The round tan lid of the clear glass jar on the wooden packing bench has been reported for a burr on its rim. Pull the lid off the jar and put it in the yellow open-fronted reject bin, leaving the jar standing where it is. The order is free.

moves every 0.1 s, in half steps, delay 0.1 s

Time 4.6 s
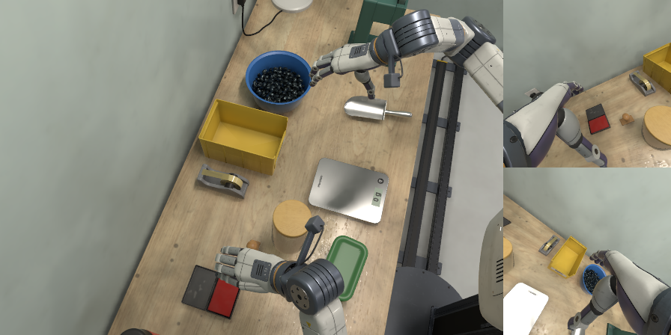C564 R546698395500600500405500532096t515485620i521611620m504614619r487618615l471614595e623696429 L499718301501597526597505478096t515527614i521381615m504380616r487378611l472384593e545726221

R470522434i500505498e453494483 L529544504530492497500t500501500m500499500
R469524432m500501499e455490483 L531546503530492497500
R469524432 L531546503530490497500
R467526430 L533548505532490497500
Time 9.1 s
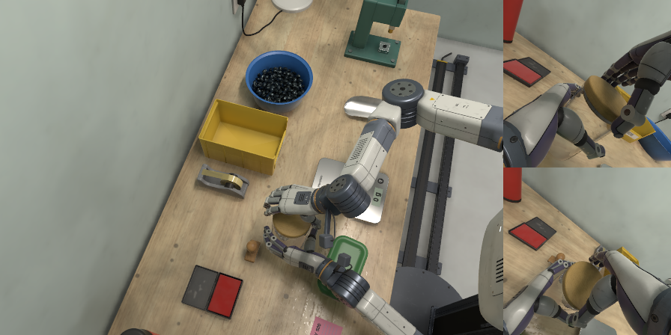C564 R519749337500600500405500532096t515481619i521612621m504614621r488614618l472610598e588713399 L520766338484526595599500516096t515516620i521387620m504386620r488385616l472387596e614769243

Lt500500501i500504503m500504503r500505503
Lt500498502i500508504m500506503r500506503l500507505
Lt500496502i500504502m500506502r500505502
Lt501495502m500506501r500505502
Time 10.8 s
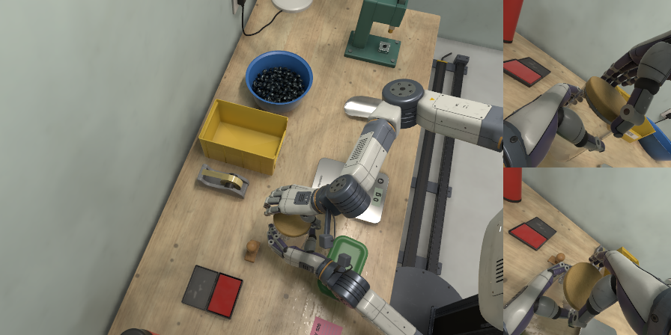C564 R519749337500600500405500532096t515481619i521612621m504613621r488614618l472610598e588713399 L520766337484526595599500516094t516510623i521400625m504401625r487400621l472400605e614769243

Lt500447500l500503501
hold
Ll500503501
Rt500505503i500493504m500495503r500494503l500495504 Ll500504502
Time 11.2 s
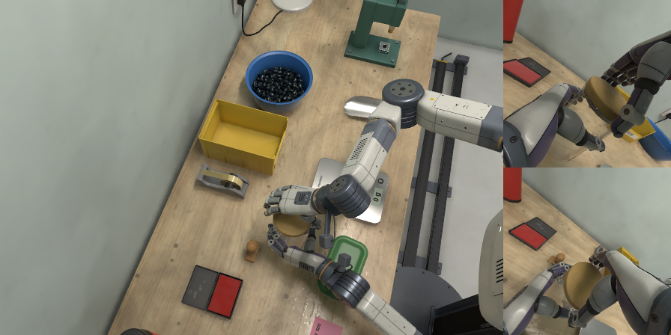C564 R519749337500600500405500532096t515481619i521612621m504613621r488614618l472610598e588713399 L520766337484526595599500516095t516509624i520399625m504401625r487400621l473405607e614769243

hold
Rt500506503i500493503m500495503r500494503l500495504
Rt500506503i500495502m500494502r500495502l500496503 Lt499447499r501510501l500502501
Rt500505502m500494501r500495501l500496502
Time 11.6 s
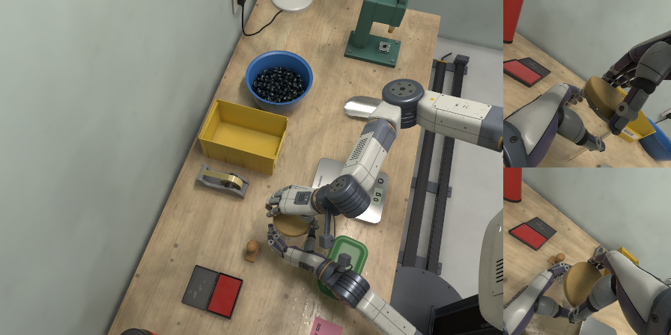C564 R519749337500600500405500532096t515487623i521605624m504607625r488607621l472605602e588713399 L520766337484526595599500516094t516509624i520399625m504401625r487400621l472405607e614769243

Rt500504501m500495500r500495500
Rt500498499i500502499m500495500r500495500
R500500500m500495500r500495500l500501500 Lt498448500
Rm500495500r500495500
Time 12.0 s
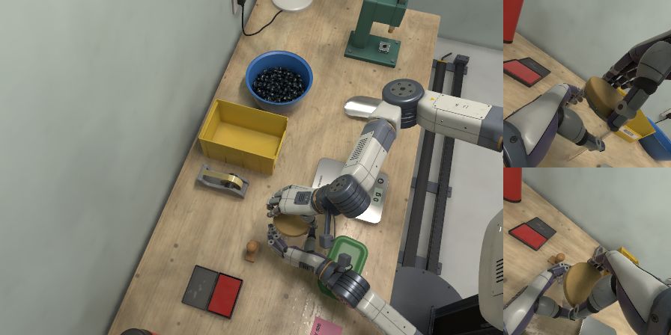C564 R519749337500600500405499532096t515488623i521605624m504601625r488600622l472602603e588713399 L520766337484526595599500516094t516509624i520399625m504401625r488400621l472405607e614769243

Rt500522504i500491503r500497500l501496502
Rt501542503i500482504m500491501
Rt502556498i499473504m500486501
Rm500485500l500499501
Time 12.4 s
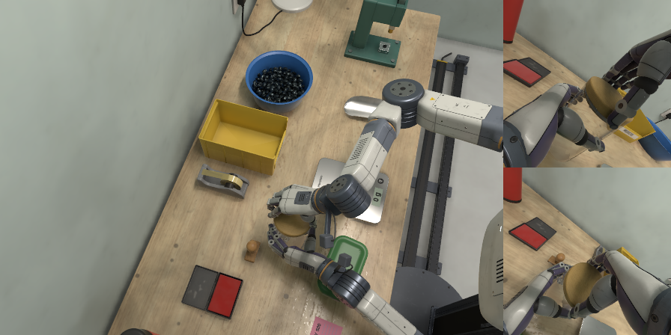C564 R520749336500600500405500532094t515493624i521603625m504601625r488598622l473599605e588713399 L520766337484526595599500516095t516510624i520399625m504401625r488400621l472405607e614769243

Ri499472504m501484500r500492501
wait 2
R500502500 L498502500
R500500500
R500498500 Lt498448500i500525503m501523499r501511502
R500496500
R500492502
R500490500
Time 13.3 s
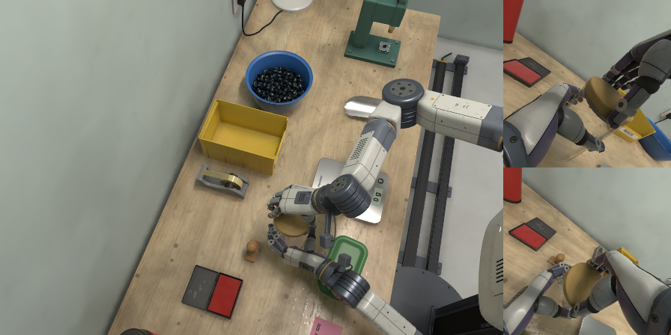C564 R520749337500600500405500532093t515493624i522602625m504600626r487596622l472598606e588713399 L520767337484526595599500516095t516510623i521399625m504401626r488400622l472405607e614769243

R500490500 Li500524503r501510501
R500494500
R498492500i497476503r502494500
R498492500 L500502500
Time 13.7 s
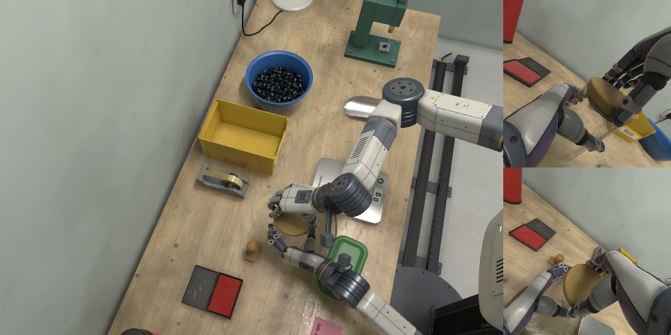C564 R520747337500600500405500532092t515493624i523600626m504600626r487596622l472598606e588712399 L520767337484526595599500516095t515510623i521399625m504401626r488400622l473405607e614769243

R500492500
R500492500i497476503r502496500
R500492500
R498492500
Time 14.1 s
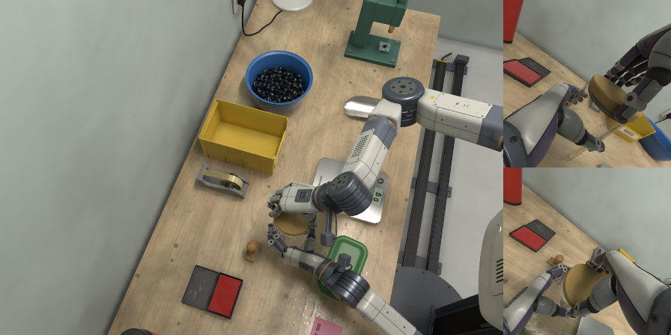C564 R520745337500600500405500532092t515493624i522600626m504600626r487596622l472598606e587711399 L520767337484526595599500516095t516510623i521399625m505401626r488400622l473405607e614769243

R500492500
R498490500
R500490500
R498490500
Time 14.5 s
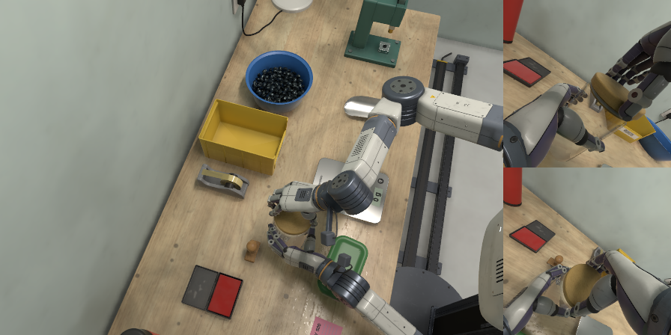C564 R520744337500600500405500532092t515493624i522600626m504600626r487596622l472598606e587710399 L520767337484526595599500516095t516510624i521399625m505401626r488400622l473405607e614769243

R500490500 Lt498449500r500510501l499503501
R500488500i496476503m501484500
R500486500
R500484500 Ll500501501
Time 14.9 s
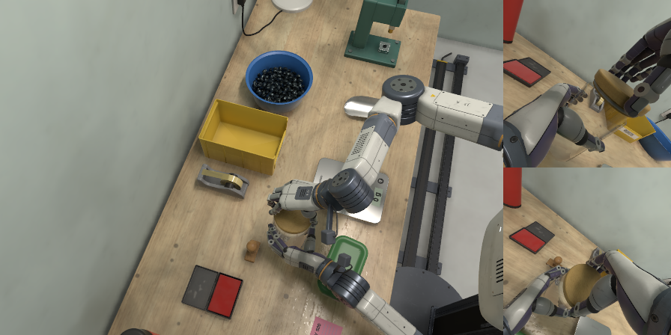C564 R520741337500600500405500532092t515493624i522600626m504600626r487596622l472598606e586709399 L520767337484526595599500516095t515510623i521399625m505401626r488400622l472405607e614769243

R500484500
R500484500
R500488500 Lt498450500i500523502l500504501
hold
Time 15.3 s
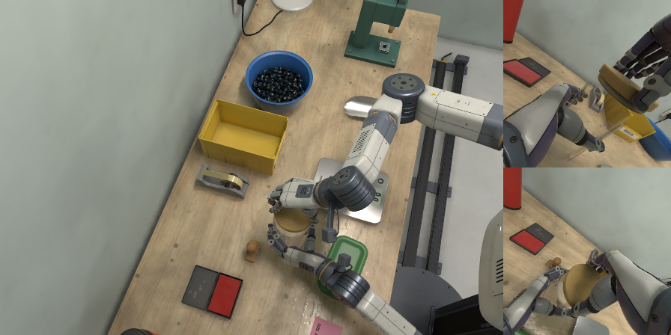C564 R520738337500600500405500532092t515493624i522600626m503600626r487596622l472598606e586708399 L520767337484526595599500516095t516510623i521399625m505401626r488400622l472405607e614769243

hold
hold
R497500505t501552497i496476503r503495501 L500502500502500498500t498475503i500511502m500512500r500505501l500501500
R494498511 Lt499500500i500500501m500501500r500501500l500499500
R491498520 Lt500502499i500498500m500498500r500498500l500498499
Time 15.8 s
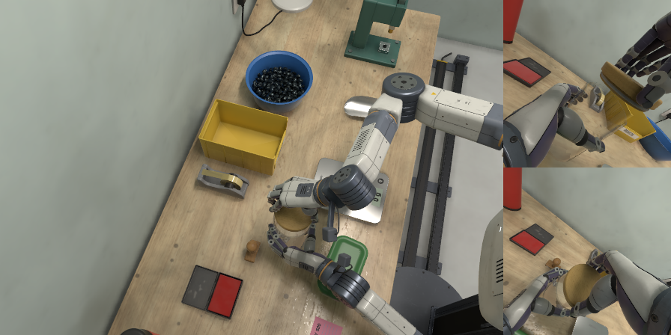C564 R519738337500600500405500532092t515493624i521600626m503600626r487597622l472598606e586707399 L520767337484526595599500516096t516511623i521399625m505401626r488400622l473406607e614769243

R489496524r503493501 Lt500503498i500497500m500496500r500496500l499496498
R488496528 Lt500507496i500490496m500486495r500485495l499489495
R487494532 Lt501518489i499483490m500480491r500483492l496474482
R487494536 L500500502t497515492i499482488m499485492l499478485
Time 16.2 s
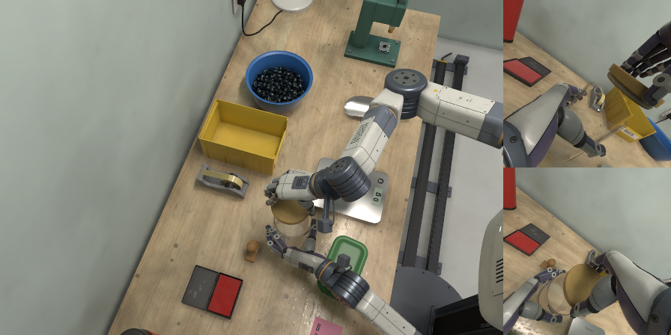C564 R517737342500600500405500532092t515493624i521600626m503600626r488596622l472598606e587707401 L520767337484526595599500516096t516517620i522391623m505392623r488391620l473400605e614769243

R486494541 Lt499505497i500486490r500492495l500488490
R483494545 Li500498498l501498498
R481494547 Li500504502
R480494552e517500518
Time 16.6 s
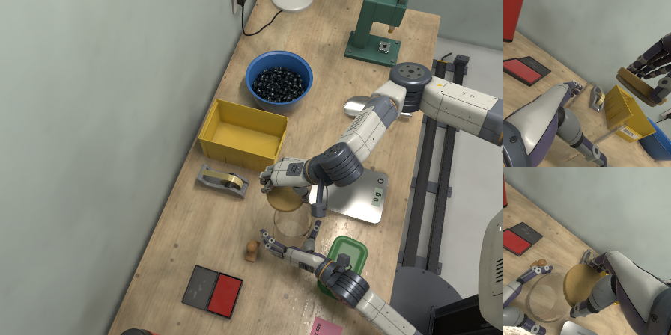C564 R514736351500600500405500532092t515493624i521600626m503600626r488596622l472598606e591705406 L520767337484526595599499516096t515526615i521378614m504380617r488380613l472383592e614769243

R478494554
R476496556
R477496558
R475498560
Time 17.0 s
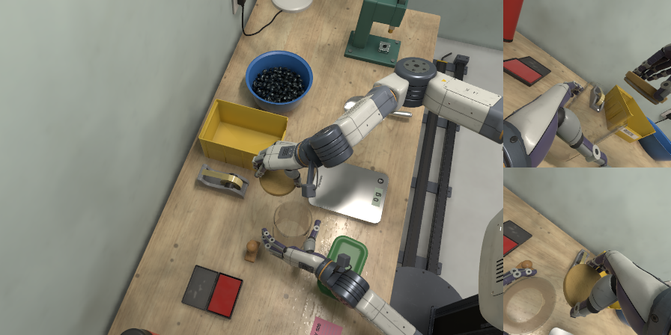C564 R509735362500600500405500532092t515493624i521600626m503600626r488596622l472598606e594704409 L520767337484526595599499516096t515526615i521380615m504380617r488379613l472383592e614769243

R473500563
R473502565
R473502565
R474502569
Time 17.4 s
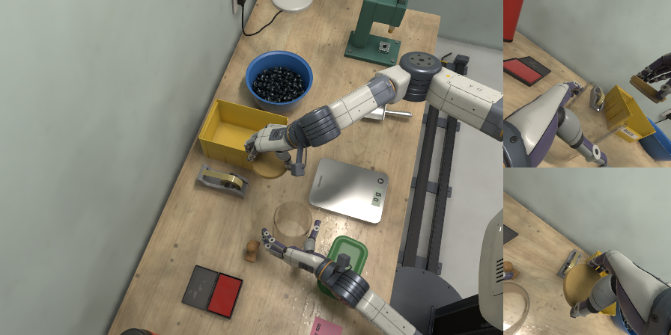C564 R504735374500600500405500532092t515493624i521600626m503600626r488597622l472598606e596703412 L520767337484526595599499516096t515526615i521380615m504380617r488379613l472383592e614769243

R474502567i496477503m503484500r502494500
R472504569
R472506569
R472510569
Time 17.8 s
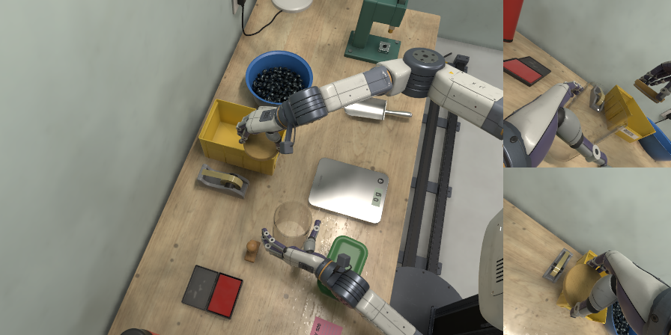C564 R499736388500600500405500532092t515493624i521600626m504600626r488597622l472598606e598702414 L520767337484526595599499516096t515526615i521380615m504380617r488379613l472383592e614769243

R474512567
R473516565t501551497r502493501
R473522563
R475528559
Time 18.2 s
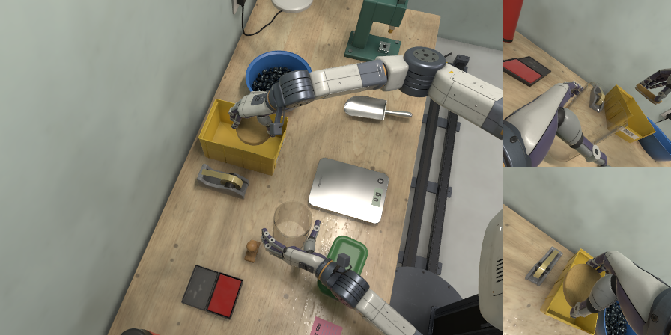C564 R494739401500600500405500532092t515493624i521600626m504600626r488596622l472598606e597701413 L520767337484526595599499516096t515526615i521380615m504380617r488379613l472383592e614769243

R476536554
R482546543
R487556532
R493562517
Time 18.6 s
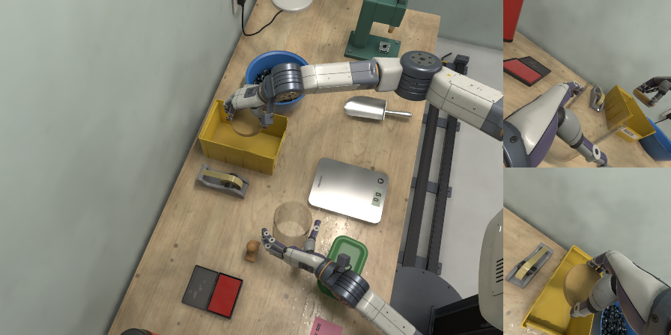C564 R490748410500600500405500532092t515493624i521600626m504600626r488596622l472598606e596704411 L520767337484526595599499516096t515526615i521380615m504380617r488379613l472383592e614769243

R497562507
R502562500
R502560500
R500556500e500530488
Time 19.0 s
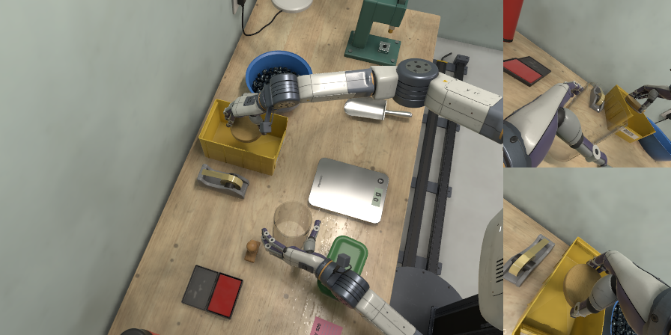C564 R490760411500600500405500532092t515493624i521600626m504600626r488596622l472598606e596708409 L520767337484526595599499516096t515526615i521380615m504380617r488379613l472383592e614769243

R500552498
R500550500
R500544500
R500542500
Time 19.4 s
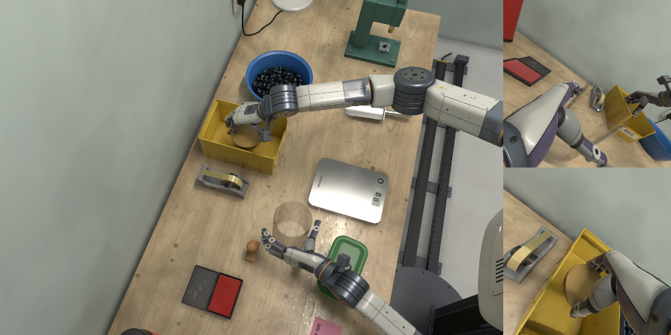C564 R489770411500600500405500532092t515493624i521600626m504600626r488596622l472598606e595713407 L520767337484526595599499516096t515526615i521380615m504380617r488379613l472383592e614769243

R500538498
R500532500
R502528500
R500524500
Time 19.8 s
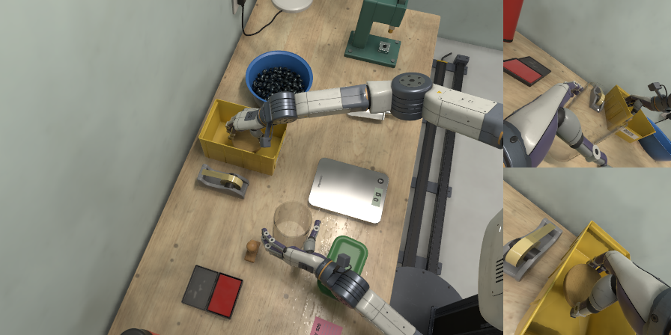C564 R490777410500600500405500532092t515493624i521600626m504600626r488596622l472598606e595716405 L520767337484526595599499516096t515526615i521380615m504380617r488379613l472383592e614769243

R500518500
R500510500
hold
R500500500
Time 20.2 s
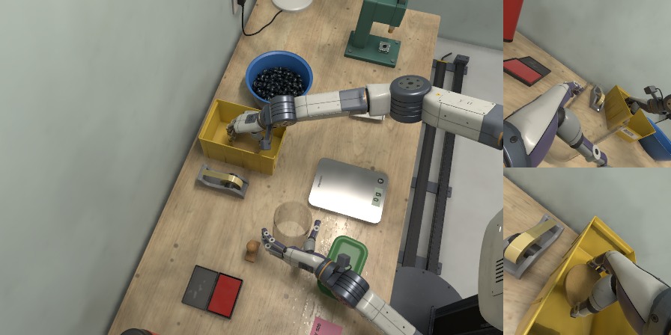C564 R490779410500600500405500532092t515493624i521600626m504600626r488596622l472598606e595717404 L520767337484526595599499516096t515526615i521380615m504380617r488379613l472383592e614769243

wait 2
R500500500
R500504500
R500508500
R500510500
R500510500
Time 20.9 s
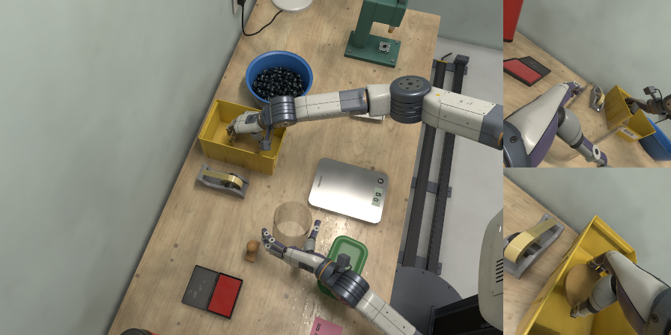C564 R490780410500600500405500532092t515493624i521600626m504600626r488596622l472598606e594717404 L520767337484526595599499516096t515526615i521380615m504380617r488379613l472383592e614769243

R500510500
R500508500
R500508500
R500508500
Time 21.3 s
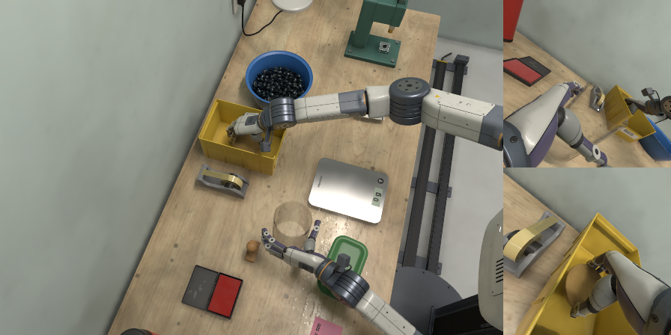C564 R489782410500600500405500532092t515493624i521600626m504600626r488596622l472598606e594718403 L520767337484526595599499516096t515526615i521380615m504380617r488379613l472383592e614769243

R500508500
R500506500
R500506498
R500506498
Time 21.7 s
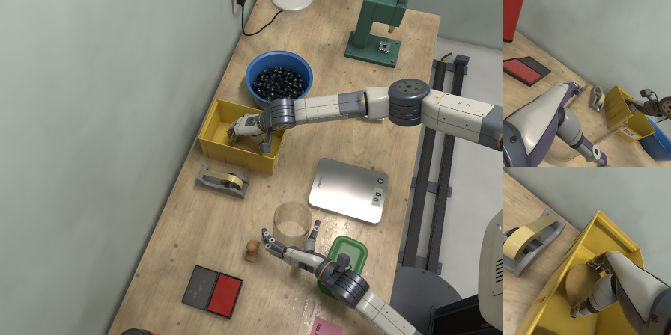C564 R489783411500600500405500532092t515493624i521600626m504600626r488596622l472598606e594718403 L520767337484526595599499516096t515526615i521380615m504380617r488379613l472383592e614769243

R500506500
R500504500
R500504500
R500506500
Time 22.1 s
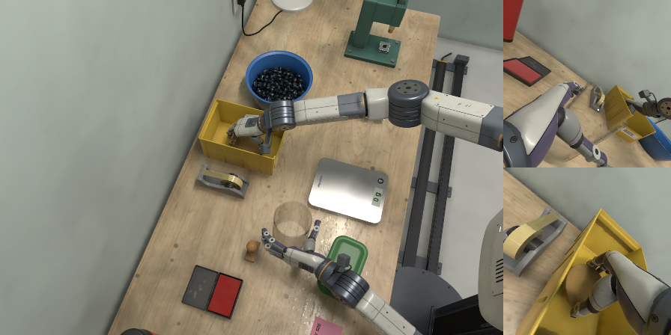C564 R489785410500600500405500532092t515493624i521600626m504600626r488597622l472598606e594719402 L520767337484526595599499516096t515526615i521380615m504380617r488379613l472383592e614769243

R500506500
R500506500
R500508500
R500500500
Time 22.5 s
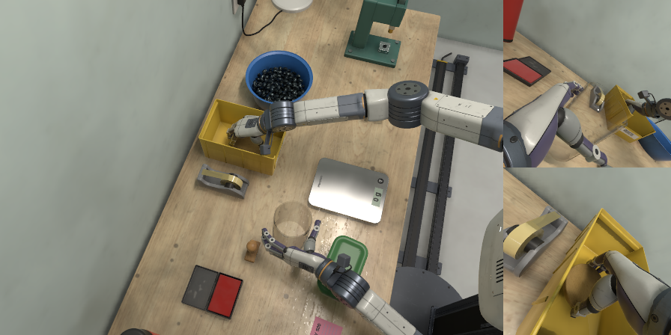C564 R489785410499600500405499532092t515493624i521600626m504600626r488596622l472598606e593719402 L520767337484526595599499516096t515526615i521380615m504380617r488379613l472383592e614769243

hold
hold
Rt500550497
hold
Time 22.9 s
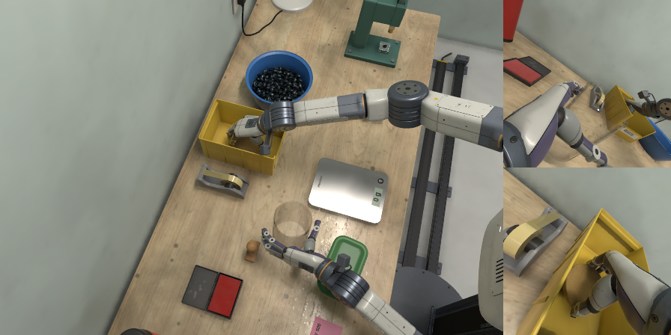C564 R489785410499600500405499532092t515493624i521600626m504600626r488596622l472598606e594719402 L520767337484526595599499516096t515526615i521380615m504380617r488379613l472383592e614769243

hold
Rt500547498i497479503
Rt500523502i498490502m501492500r501497500
Rt501500500i500501500m500501500r500501500
Rt500498500i500503499m500503500r500503500l500502499
Rt500497500i500505498m500505500r500504500l500504498
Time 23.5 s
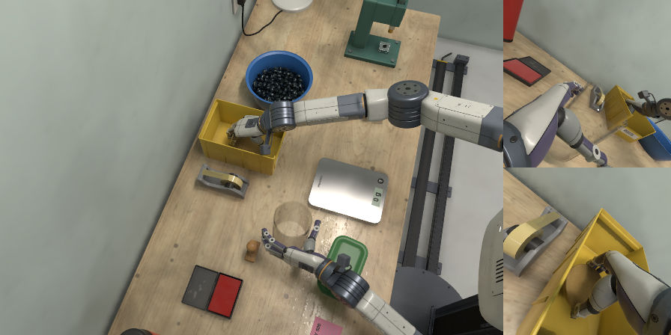C564 R489785410500600500405500532095t515491623i521601626m504601626r488597622l472598606e594719402 L520767337484526595599499516096t515526615i521380615m504380617r488379613l472383592e614769243

Rt500492497i500512494m500512496r500515496l500510494
Rt500488494i500518491m500510496l500508495
Rt500492496i500515493
Rt500497498i500507496r500504498l500504497
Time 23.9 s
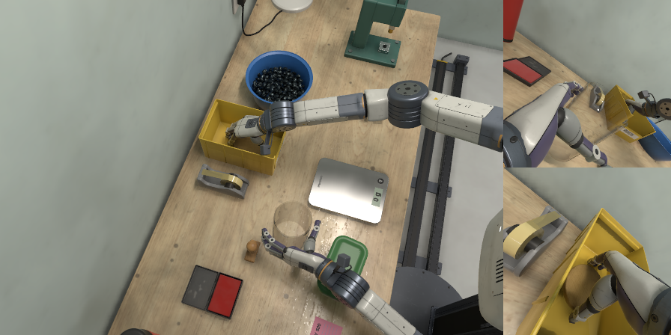C564 R489785410500600500405500532096t515481620i521611622m504612622r488611619l473606601e594719402 L520767337484526595599499516096t515526615i521380615m504380617r488379613l472383592e614769243

Rt501501500
Rt502501500
Rt501501500l499504497
Rt499500500
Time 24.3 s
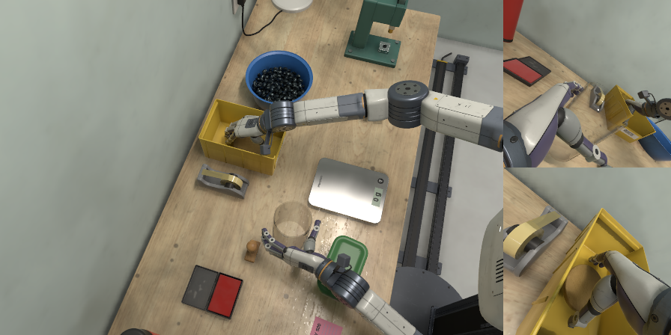C564 R489785410500600500405500532096t516481619i521611622m504613622r487614618l473606601e594719402 L520767337484526595599499516096t515526615i521380615m504380617r488379613l472383592e614769243

hold
Rt499500500
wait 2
R500494500 L501498496
R500484500l499504497 L502496490
R500474500 L504496483
R502468500 L503494479
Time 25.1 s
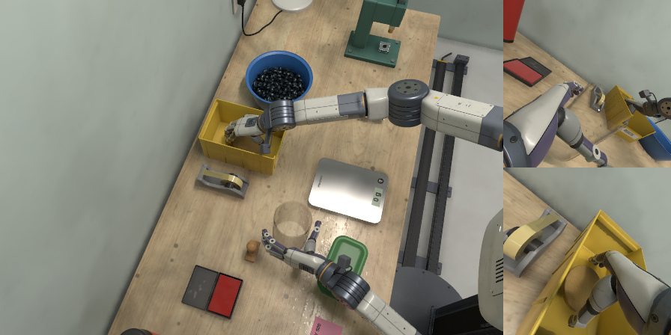C564 R489783410500600500405500532096t515481619i521611622m504613622r487614618l473608600e594718403 L520766336484526595599499516096t515526615i521380615m504380617r488379613l472383592e614769242

R502462500l499504497 L504494475
R500456500 L504492471
R498448500 L505490467
R500444500 L504490463
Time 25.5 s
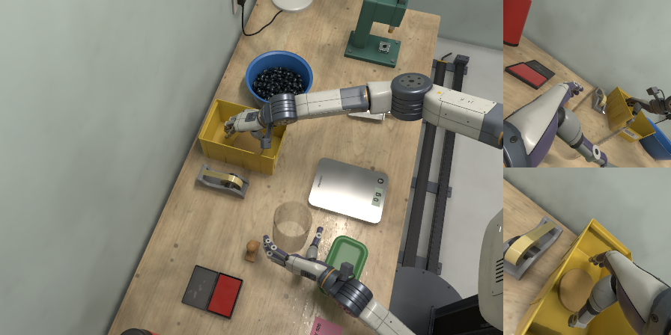C564 R489776410500600500405499532096t515481619i521611622m504613622r487614618l472610599e595715405 L521765331484526595599499516096t515526615i521380615m504380617r488379613l472383592e614769238

R500440502l499502499 L506488461
R500436500 L508488458
R500434498l500501499 L508488458
R502432500 L506484459
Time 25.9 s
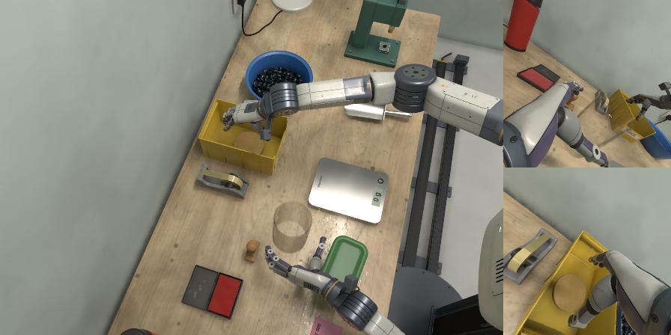C564 R489762410500600500405499532096t515481619i521611622m504613622r487614618l472611597e596709409 L522762322484526595599499516096t515526615i521380615m504380617r488379613l472383592e616768228

R506432499 L506480461
R510432497 L508478460
R517434493 L509472464
R521434493 L507470467
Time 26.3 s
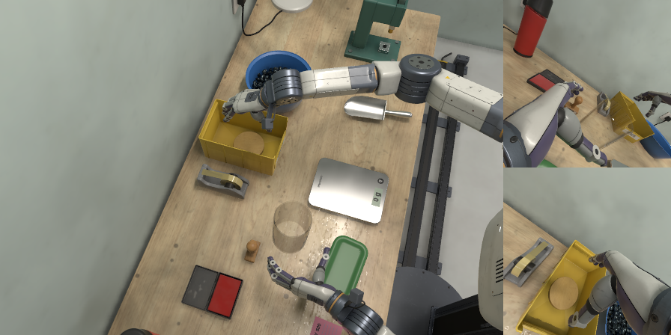C564 R491750410500600500405499532096t515481619i521611622m504613622r487614618l472611597e597705412 L524759316484526595599499516096t515526615i521380615m504380617r488379613l472383592e617767223

R527438492 L504466471
R529442492 L502466473
R531450489 L503466477
R531456489e521492517 L505466479
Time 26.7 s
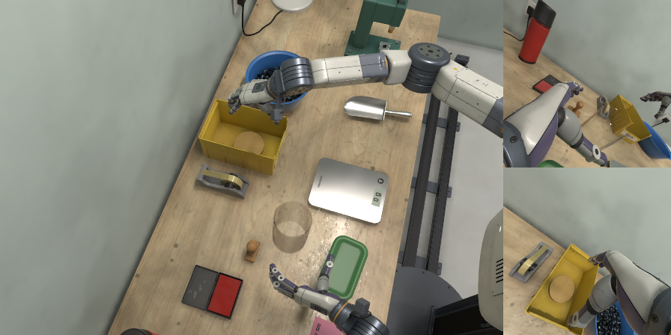C564 R497737408499600500405499532096t515481619i521611622m504613622r487614618l472611597e601700417 L524752309484526595599499516096t515526615i521380615m504380617r488379613l472383592e616765216

R531462489 L504468483e491492479
R531468489 L504472485
R527472492 L500476490
R525478492 L501478492
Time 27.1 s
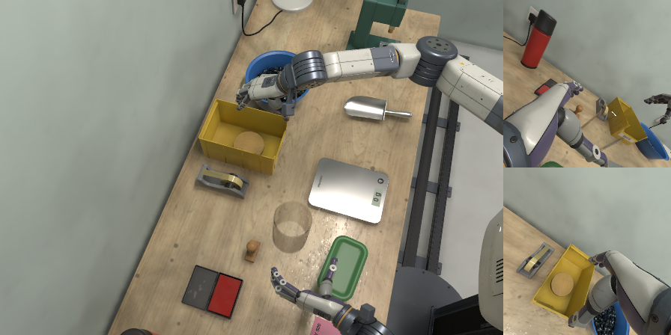C564 R503731406499600500405499532096t515481619i521611622m504613622r487614618l472611597e605698420 L525746306484526595599499516096t515526615i521380615m504380617r488379613l472383592e615763213

R521484495 L499482494
R515488494 L501486496
R508494497
hold
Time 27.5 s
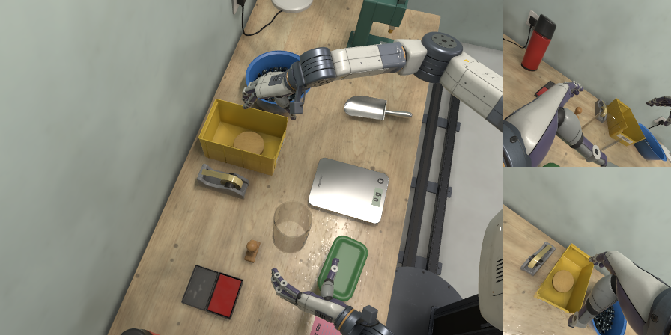C564 R506728405500600500405499532096t515481619i521611622m504613622r487614618l472611597e607697422 L525743305484526595599499516096t515526615i521380615m504380617r488379613l472383592e614763212

hold
hold
R500500500
hold
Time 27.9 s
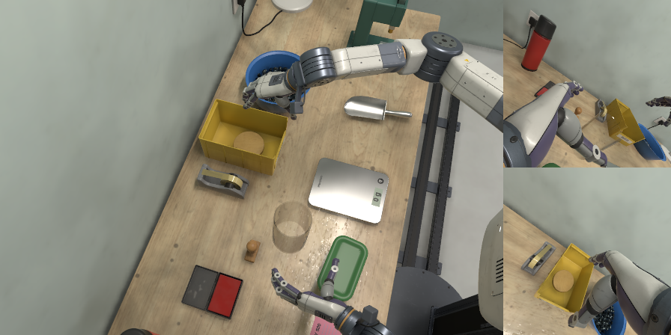C564 R506728405500600500405500532096t515481619i521611622m504613622r487614618l472611597e607697422 L525743305484526595599499516096t515526615i521380615m504380617r488379613l472383592e614763212

hold
hold
hold
